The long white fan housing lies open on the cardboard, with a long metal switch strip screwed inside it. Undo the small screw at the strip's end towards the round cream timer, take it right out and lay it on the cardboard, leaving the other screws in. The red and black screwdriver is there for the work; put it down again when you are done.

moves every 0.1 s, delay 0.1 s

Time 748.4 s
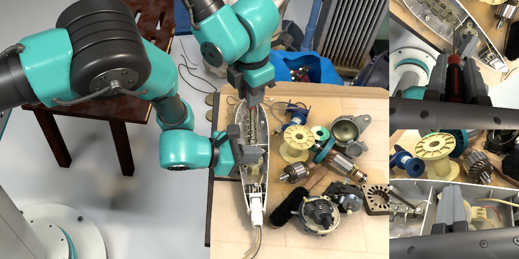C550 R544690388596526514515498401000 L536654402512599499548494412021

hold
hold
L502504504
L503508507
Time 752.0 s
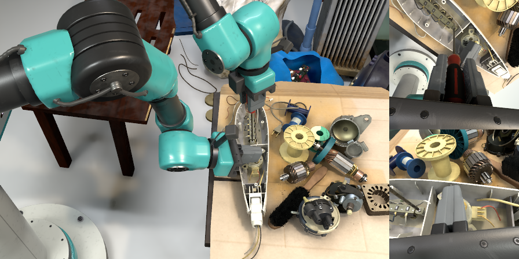C550 R544690388596524514515498401000 L537659404513599499549493413021

L499503500493457500500
L501503500492449501500
R499509500 L501503500492449501500
L500503500492449501500
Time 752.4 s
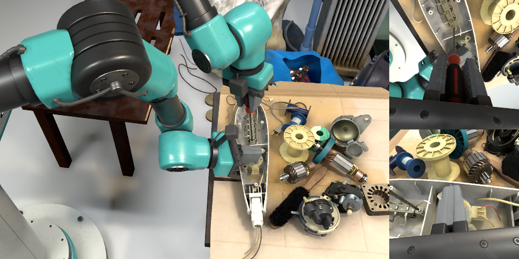C550 R544690388596524514515498401000 L536659404516599499587486452021

L500503500492450501500
L501503500492449501500
L501503500491448501500
R498509499 L501503500492449501500
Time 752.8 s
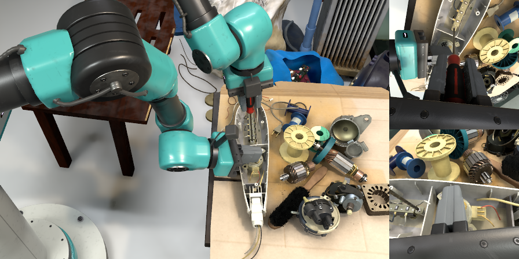C550 R544690388596525514515498401000 L536659404516599500595485528021

L501503500492449500500
L500503500492449500500
L501503500492449500500
L501503500492449500500
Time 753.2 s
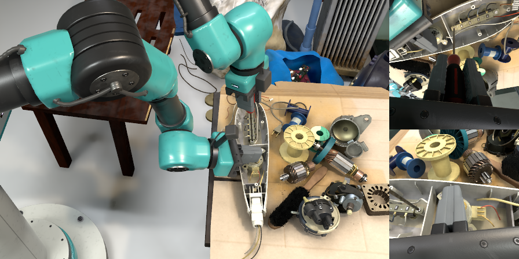C550 R544690388596524514515498401000 L536659404515599499547493588021

L501503500492449500500
L501503501492449500500
L502503501492448501500
L502503501492448501500
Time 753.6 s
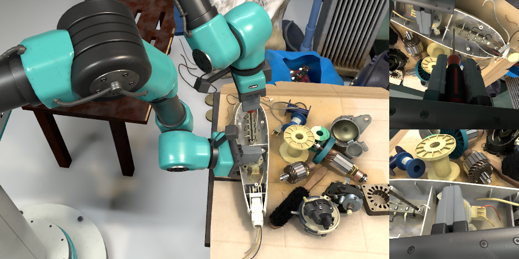C550 R544690388596524514515498401000 L536659404516599499472506596021

L501503500493448500500
L501503500493449500500
L501503501492449500500
L501503501492449500500
